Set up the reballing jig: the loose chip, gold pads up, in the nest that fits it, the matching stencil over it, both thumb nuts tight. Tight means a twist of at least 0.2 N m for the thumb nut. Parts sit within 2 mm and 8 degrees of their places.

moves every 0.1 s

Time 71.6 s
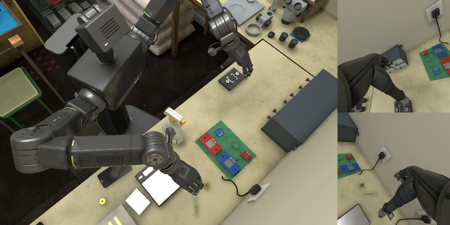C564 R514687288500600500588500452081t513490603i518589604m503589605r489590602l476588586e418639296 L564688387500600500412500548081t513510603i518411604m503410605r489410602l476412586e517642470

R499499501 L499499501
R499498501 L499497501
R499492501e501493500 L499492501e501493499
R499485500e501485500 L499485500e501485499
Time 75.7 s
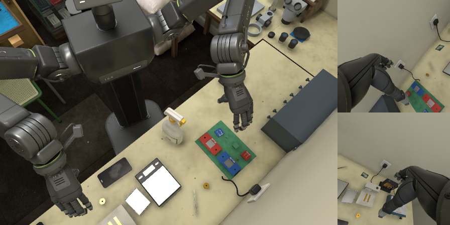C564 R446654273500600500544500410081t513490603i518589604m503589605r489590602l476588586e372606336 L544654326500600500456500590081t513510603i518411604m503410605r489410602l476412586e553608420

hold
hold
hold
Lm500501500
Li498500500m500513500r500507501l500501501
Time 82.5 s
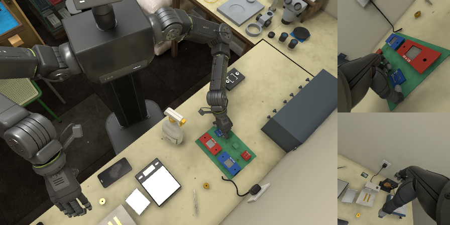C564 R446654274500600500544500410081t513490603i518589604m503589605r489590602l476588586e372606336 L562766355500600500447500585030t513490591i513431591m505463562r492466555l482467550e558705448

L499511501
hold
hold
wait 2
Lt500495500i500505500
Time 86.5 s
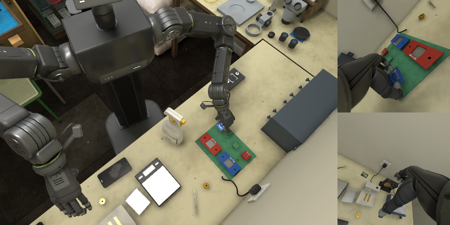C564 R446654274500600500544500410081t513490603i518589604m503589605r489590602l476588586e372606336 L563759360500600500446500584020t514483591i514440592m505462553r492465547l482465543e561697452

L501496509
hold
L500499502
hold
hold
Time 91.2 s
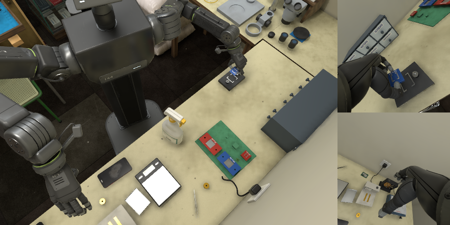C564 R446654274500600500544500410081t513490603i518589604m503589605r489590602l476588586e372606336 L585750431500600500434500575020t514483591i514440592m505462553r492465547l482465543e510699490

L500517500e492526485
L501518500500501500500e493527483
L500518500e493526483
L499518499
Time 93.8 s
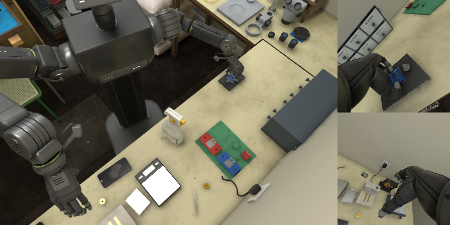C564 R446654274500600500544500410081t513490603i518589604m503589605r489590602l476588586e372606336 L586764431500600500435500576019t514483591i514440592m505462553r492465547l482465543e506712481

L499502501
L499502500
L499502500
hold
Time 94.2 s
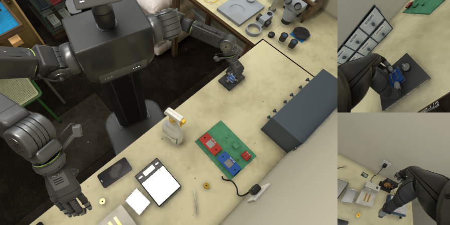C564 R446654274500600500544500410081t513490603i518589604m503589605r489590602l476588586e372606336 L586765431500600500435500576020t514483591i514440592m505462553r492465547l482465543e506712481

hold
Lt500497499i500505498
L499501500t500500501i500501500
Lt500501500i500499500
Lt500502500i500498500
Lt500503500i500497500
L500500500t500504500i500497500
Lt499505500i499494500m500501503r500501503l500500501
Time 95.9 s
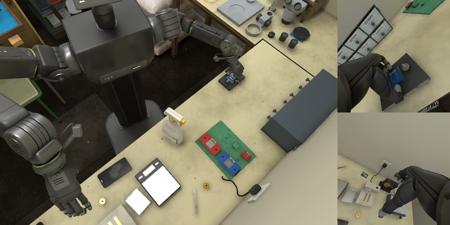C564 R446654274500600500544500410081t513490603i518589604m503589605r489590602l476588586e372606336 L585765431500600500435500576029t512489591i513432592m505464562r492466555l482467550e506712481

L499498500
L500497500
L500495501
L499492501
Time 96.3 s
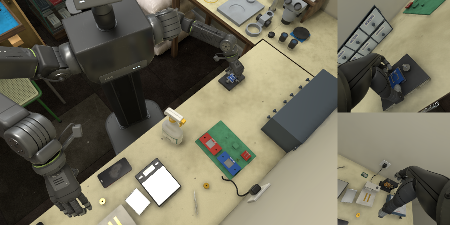C564 R446654274500600500544500410081t513490603i518589604m503589605r489590602l476588586e372606336 L586764431500600500435500576029t512489591i513432592m505464562r492466555l482467550e506712482

L499488501
L499483500
L500480500
L500479501
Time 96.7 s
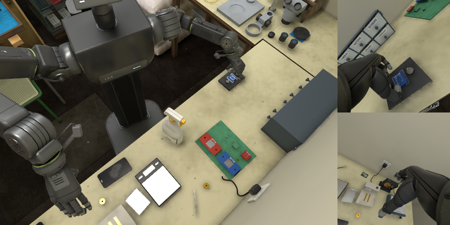C564 R446654274500600500544500410081t513490603i518589604m503589605r489590602l476588586e372606336 L585758431500600500435500576029t512489591i513432592m505464562r492466555l482467550e506710483

L500482501
L500486501
L499490501
hold
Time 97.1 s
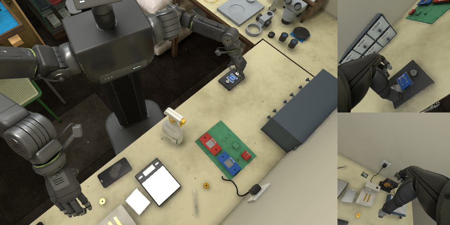C564 R446654274500600500544500410081t513490603i518589604m503589605r489590602l476588586e372606336 L586753431500600500435500576029t512489591i513432592m505464562r492466555l482467550e507708484

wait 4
L500500500
hold
L500500500
hold
hold
L498498494t501494500i501506500
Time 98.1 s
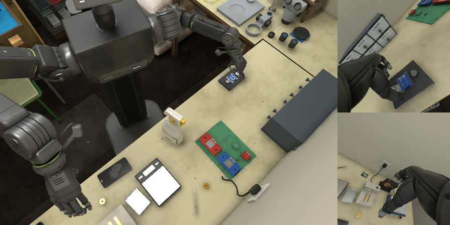C564 R446654274500600500544500410081t513490603i518589604m503589605r489590602l476588586e372606336 L586753431500600500435500576028t512489591i513432592m505464562r492466555l482467550e507708484

L496497488i501510500
L495495481i501505500
L495494477500499500500i501505500
L495493473
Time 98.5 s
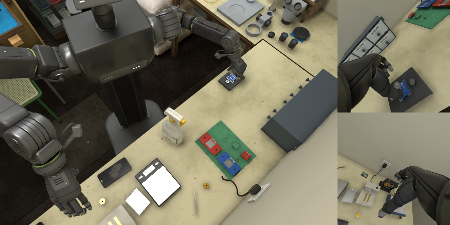C564 R446654274500600500544500410081t513490603i518589604m503589605r489590602l476588586e372606336 L584752424500600500435500576019t513483591i514440592m505464562r492466555l482467550e508709483

L494493471
L494494469500499500500t501498500e509512488
L494495466t501497500
L495496463i500501500
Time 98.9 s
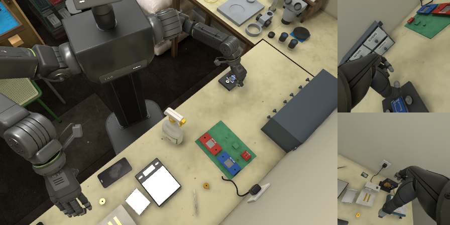C564 R446654274500600500544500410081t513490603i518589604m503589605r489590602l476588586e372606336 L582750413500600500434500575015t514481591i514442592m505464562r492466555l482467550e512713479

L494497460500499500500t500499499i500503499r500500499
L494498457500498500500t500499500i500501500r499500500
L494499455500497500500t500499500
L495498450499497499500i500499500e528510477
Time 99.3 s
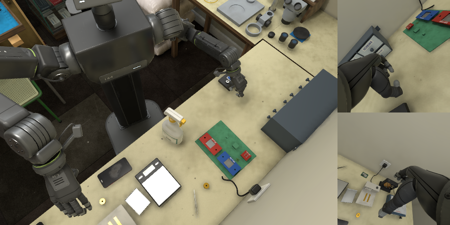C564 R446654274500600500544500410081t513490603i518589604m503589605r489590602l476588586e372606336 L580750397499600501432499573013t514479591i514443592m505464562r491466555l482467550e518719472

L495497446499496499500e538502478
L495497444499496500500e547493479
L495499445500496500500e549491475
L494501444499496500500e547492469
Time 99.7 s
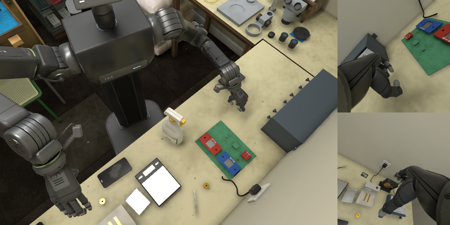C564 R446654273500600500544500410081t513490603i518589604m503589605r489590602l476588586e372606336 L579749377500600501428499570013t514479591i514443591m505464562r491466555l482467550e533718464

L493502444499496500500e543494463
L493503444499496500500e538496458
L494504446499496500500e533497454
L497504448499496500500
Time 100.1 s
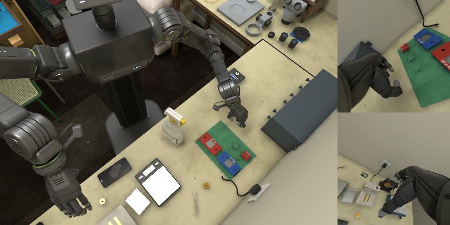C564 R446654273500600500544500410081t513490603i518589604m503589605r489590602l476588586e372606336 L577751358500600501425500566013t514479591i514443591m505464562r491466555l482467550e547717449

L499502450499496500500
L500502453499496500500
L501503457499497500500
L502506461499497500500
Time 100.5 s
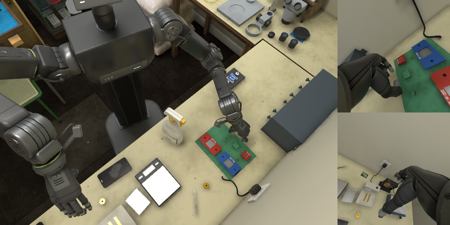C564 R446654273500600500544500410081t513490603i518589604m503589605r489590602l476588586e372606336 L577752342500600500422500562013t514479591i514443591m505464562r491466555l482467550e549720432

L503508464500498500500
L503510467500498500500
L502512470500498500500
L502513473499498500500
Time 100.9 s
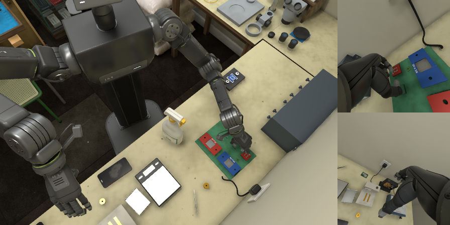C564 R446654273500600500544500410081t513490603i518589604m503589605r489590602l476588586e372606336 L579756330500600501420500560013t514479591i514443591m505464562r491466555l482467550e547723419

L502512476499498500500
L501510480499498500500
L501507484
L500504490
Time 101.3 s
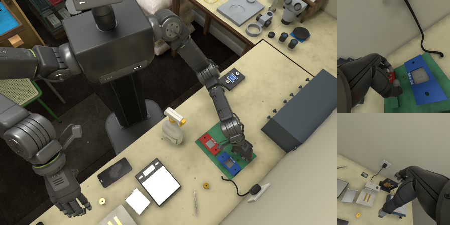C564 R446654273500600500544500410081t513490603i518589604m503589605r489590602l476588586e372606336 L579759323500600500419500558013t514479591i514443591m505464562r491466555l482467550e545723411

hold
hold
hold
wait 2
L500503499
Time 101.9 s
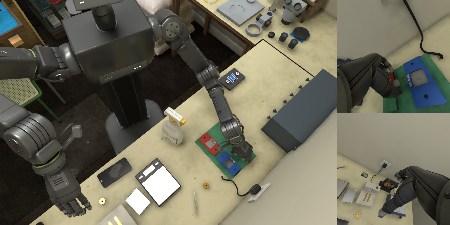C564 R446654273500600500544500410081t513490603i518589604m503589605r489590602l476588586e372606336 L579759322500600500419500558013t514479591i514443591m505464562r491466555l482467550e545723410

L501507498500501500500
L501511497500502500500
L501514498500502500500e501498498
L500514499500502500500
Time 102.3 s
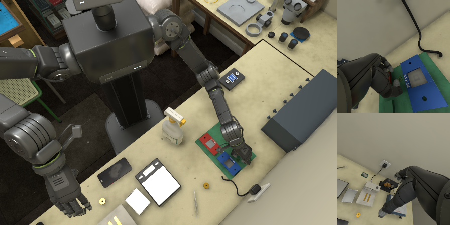C564 R446654273500600500544500410081t513490603i518589604m503589605r489590602l476588586e372606336 L580764321500600500420500560013t514479591i514443591m505464562r491466555l482467550e544723409

L500513501
L500511501
L501510501
hold
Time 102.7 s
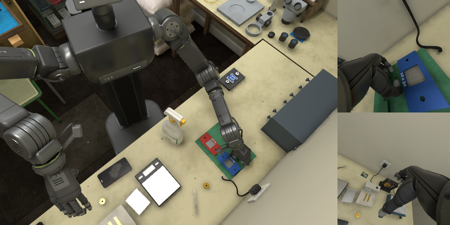C564 R446654273500600500544500410081t513490603i518589604m503589605r489590602l476588586e372606336 L580768321500600500420500560013t514479591i514443591m505464562r491466555l482467550e544723409

L500503501
hold
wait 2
L500500501
L501502501
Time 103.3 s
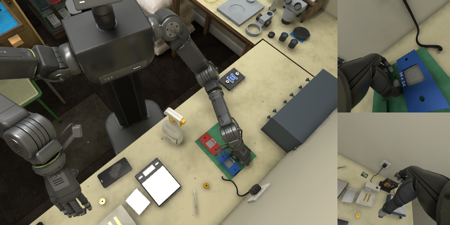C564 R446654273500600500544500410081t513490603i518589604m503589605r489590602l476588586e372606336 L580768321500600500420500560013t514479591i514443591m505464562r491466555l482467550e544723409

L501503502
L500504501
hold
hold
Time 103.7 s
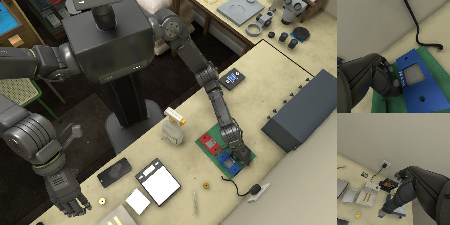C564 R445654274500600500544500410081t513490603i518589604m503589605r489590602l476588586e372606336 L580769321500600500420500560013t514479590i514443591m505464562r491466555l482467550e544724409

hold
hold
L499502501i499499501
L499503501
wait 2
Lt500498500i500502501
Lt500495500i500504501
hold
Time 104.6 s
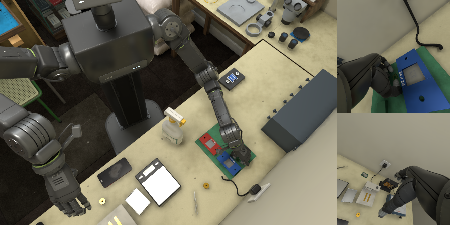C564 R445654274500600500544500410081t513490603i518589604m503589605r489590602l476588586e372606336 L580769321500600500420500560012t514478590i514443591m505464562r491466555l482467550e544724409

Li500504501
Li501505500
hold
Lt500504500
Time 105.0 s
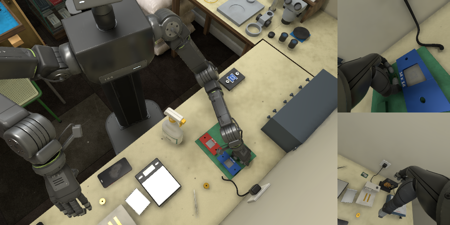C564 R446654273500600500544500410081t513490603i518589604m503589605r489590602l476588586e372606336 L581769321500600500420500560006t514474590i515447591m505464562r491466555l482467550e544724409

Li500504501
Li500504501
hold
Li500504501
Li500504500
Li500504500
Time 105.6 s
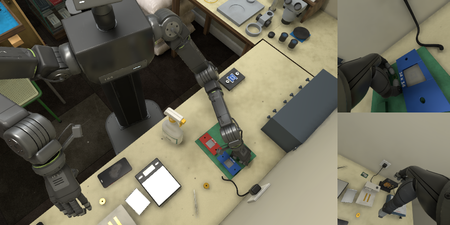C564 R446654273500600500544500410081t513490603i518589604m503589605r489590602l476588586e372606336 L581769321500600500420500560008t514478590i515450591m505464562r491466555l482467550e544724409

Li500505500
hold
Li500504501
Li500504500
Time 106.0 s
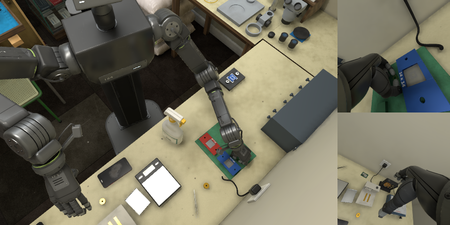C564 R445654273500600500544500410081t513490603i518589604m503589605r489590602l476588586e372606336 L581769321500600500420500560007t514478590i516453591m505464562r491466555l482467550e544724409

hold
Lt500499500i500501500
Lt500497499i500502499m500500499r501500499l501500499
Lt501495499i501503499m500500497r501500497l501500498
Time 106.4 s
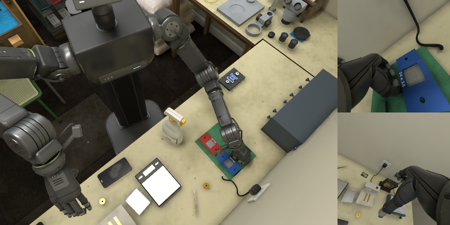C564 R445654273500600500544500410081t513490603i518589604m503589605r489590602l476588586e372606336 L581769321500600500420500560006t514477590i516454591m505464562r491466555l482467550e544724409

hold
Lm500500497l501500498
L500502501i500505498m500500497r500500498l500500498
L500500501r500500498
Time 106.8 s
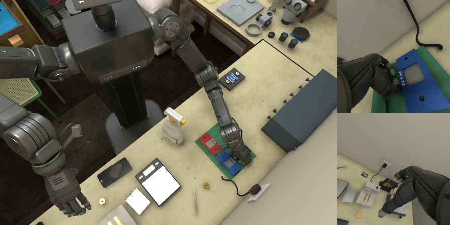C564 R445654274500600500544500410081t513490603i518589604m503589605r489590602l476588586e372606336 L580769321500600500420500560004t515475591i516453592m505464558r492466552l483467547e544724409

L500498501
L500495501t500498498m500500497r499500498l500500498
L499491501
L499488501
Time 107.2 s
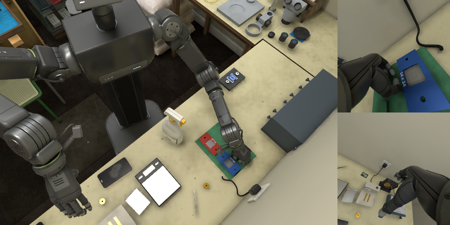C564 R446654273500600500544500410081t513490603i518589604m503589605r489590602l476588586e372606336 L580768321500600500420500560004t515475591i515453592m505463555r492466550l482467545e544723409

L499488501
L500489501i501505497m500499499r500499499l500499499
L500492500
hold
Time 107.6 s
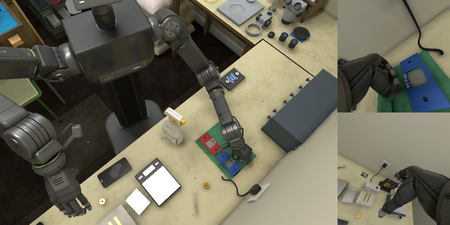C564 R446654273500600500544500410081t513490603i518589604m503589605r489590602l476588586e372606336 L580764321500600500420500560005t515475591i515453592m505463554r491466549l482466544e545723409

hold
hold
L499497504r500499499
L499494507500501500500
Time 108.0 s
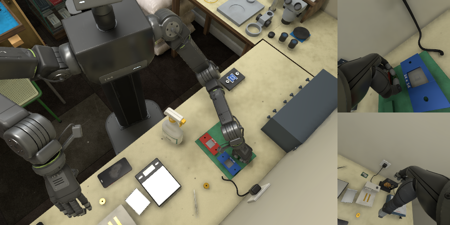C564 R446654273500600500544500410081t513490603i518589604m503589605r489590602l476588586e372606336 L580764321500600500420500560005t515475591i515453592m505463554r492465548l482466544e545723409

L499492510
L498490511
L498489512500501500500
L498489513500501500500
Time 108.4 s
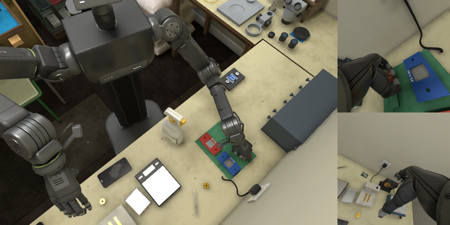C564 R446654273500600500544500410081t513490603i518589604m503589605r489590602l476588586e372606336 L580760325500600500421500561005t515475591i515453592m505463554r492465548l482466544e546723413

L499490515
L499489517500502500500
L500491519
L500492520
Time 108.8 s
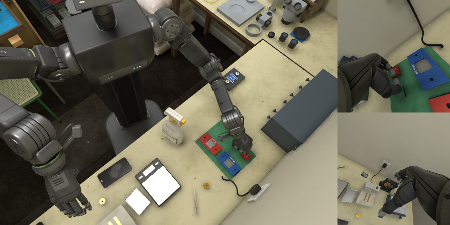C564 R446654273500600500544500410081t513490603i518589604m503589605r489590602l476588586e372606336 L580757331500600500422500563005t515475591i515453592m505463554r492465548l482466544e548722419

L499494522500501500500
L500494524500502500500t498498499i501506497
L500495526
L500495528500502501500
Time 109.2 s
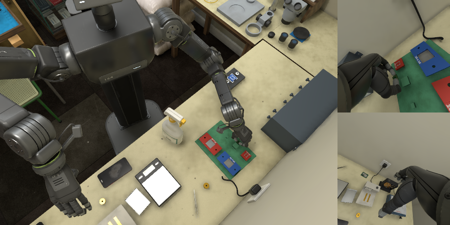C564 R446654273500600500544500410081t513490603i518589604m503589605r489590602l476588586e372606336 L580755338500600500423500564005t514475591i515453592m505463554r492465548l482466544e549721427

L500495531
L501495533500502500500
L501496535
L502497536501502500500
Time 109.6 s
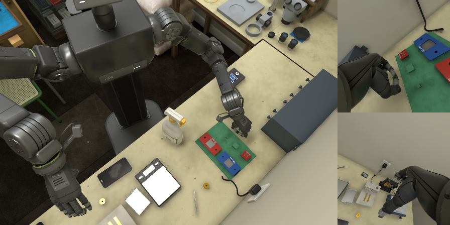C564 R446654274500600500544500410081t513490603i518589604m503589605r489590602l476588586e372606336 L580754350500600499425501566005t513475591i515454592m505463554r492465548l482466544e550718439

L503497538
L504496540501502500500e502479539
L503496542
L502496543500502500500
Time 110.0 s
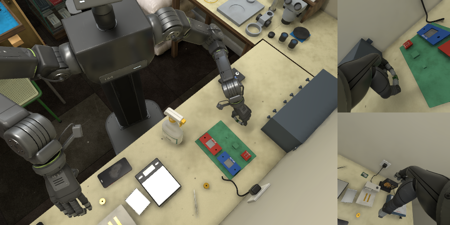C564 R446654274500600500544500410081t513490603i518589604m503589605r489590602l476588586e372606336 L582753364500600500426500567005t513475591i515454592m505463554r492465548l482466544e550711453

L502496542
L502496541500502500500
L501497540
L501499540501502500500
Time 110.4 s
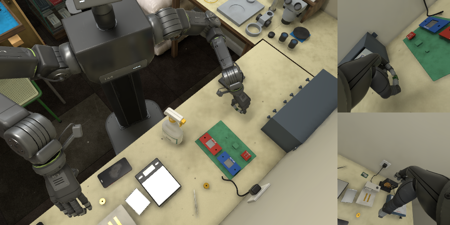C564 R446654274500600500544500410081t513490603i518589604m503589605r489590602l476588586e372606336 L583752378500600499427501569005t513475591i515454592m505463554r492465548l482466544e546705466

L502500539
L502500538501502500500
L503499538
L503499538500502500500e477491524
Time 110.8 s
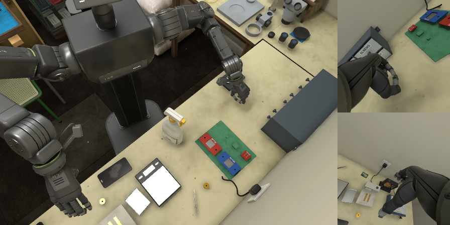C564 R446654274500600500544500410081t513490603i518589604m503589605r489590602l476588586e372606336 L584752392500600500429500570005t513475591i515454592m505463554r492465548l482466544e539700476

L502499538t501498498i501505497e472498520
L500500536500502500500e469503517
L499501534e469506513
L500502532501502500500e470506510
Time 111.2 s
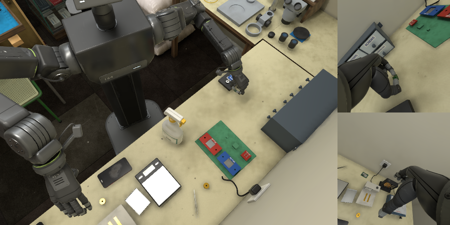C564 R446654274500600500544500410081t513490603i518589604m503589605r489590602l476588586e372606336 L584752404500600499431500572005t514475591i515454592m505463554r492465548l482466544e529700483

L500502531e472506508
L501501531e473506506
L501501530500501500500e475507505
L501501528500502500500e477508502
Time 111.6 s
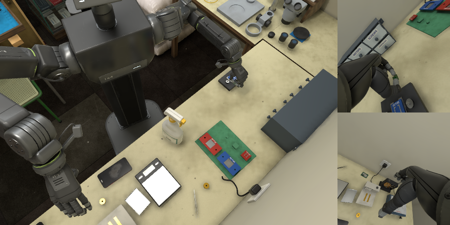C564 R446654274500600500544500410081t513490603i518589604m503589605r489590602l476588586e372606336 L585752415500600500432500573005t514475591i515454592m505463554r492465548l482466544e519702485

L501502525e479510500
L501503523e481511498
L501503520500501499500e484510497
L501503518e487508497
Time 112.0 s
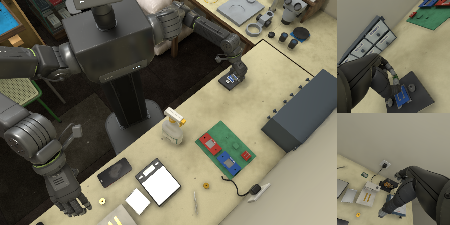C564 R446654274500600500544500410081t513490603i518589604m503589605r489590602l476588586e372606336 L585753422500600500433500574005t514475591i515454592m505463554r492465548l482466544e513706485

L501503516e490507497
L502505515e492507496
L502505513e493507496
L501505512e494507495
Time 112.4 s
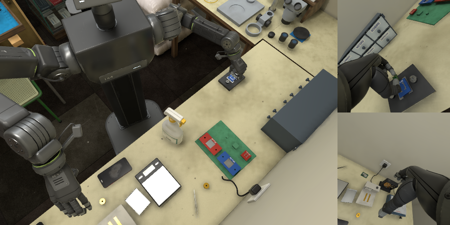C564 R446654274500600500544500410081t513490603i518589604m503589605r489590602l476588586e372606336 L586755427500600500433501575005t514475591i515454592m505463554r492465548l482466544e509708484

L501504511501500500500
L501503510
L501502507
hold
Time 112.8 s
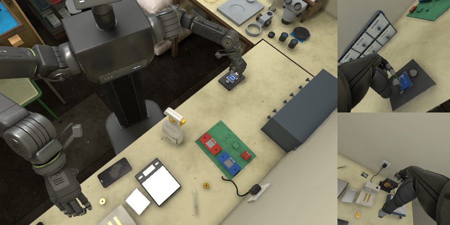C564 R446654274500600500544500410081t513490603i518589604m503589605r489590602l476588586e372606336 L587756430500600500434500575005t514475591i515454592m505463554r492465548l482466544e508709484

hold
hold
L499502501
L499504501
L499507500
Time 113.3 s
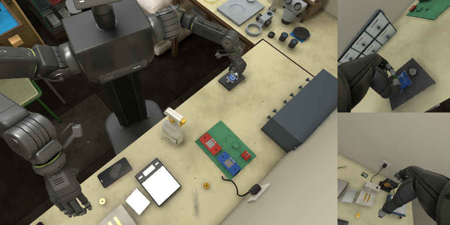C564 R446654274500600500544500410081t513490603i518589604m503589605r489590602l476588586e372606336 L587757430500600500433500575005t514475591i515454592m505463554r492465548l482466544e508709484

L499509500
L499510500
L500510500
L500509500
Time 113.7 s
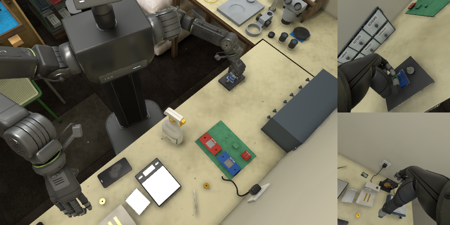C564 R446654274500600500544500410081t513490603i518589604m503589605r489590602l476588586e372606336 L587761430500600500433500575005t514475591i515454592m505463554r492465548l482466544e507710483

L499508500
hold
hold
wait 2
L499501500499501500500
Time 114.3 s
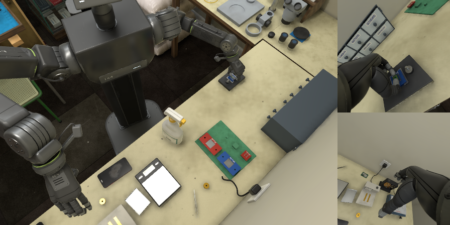C564 R446654274500600500544500410081t513490603i518589604m503589605r489590602l476588586e372606336 L586763430500600500433500575005t514475591i515454592m505463554r492465548l482466544e507711482

L499502500499502500500
L499503500500502500500
L499502501
hold
